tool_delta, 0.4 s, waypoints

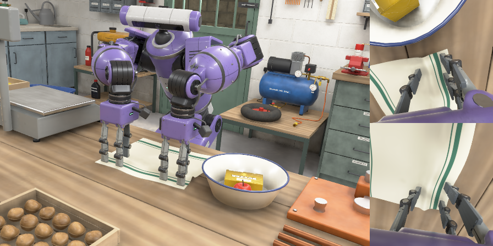R -168 443 998, 0 100 -1, -46 -1 -89, 56. L 13 443 906, 0 100 -1, -46 -1 -89, 56. Camera 1264, 2 31 95, 100 -7 0

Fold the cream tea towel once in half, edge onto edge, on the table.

R504501504500500500490 L497501505500500500491
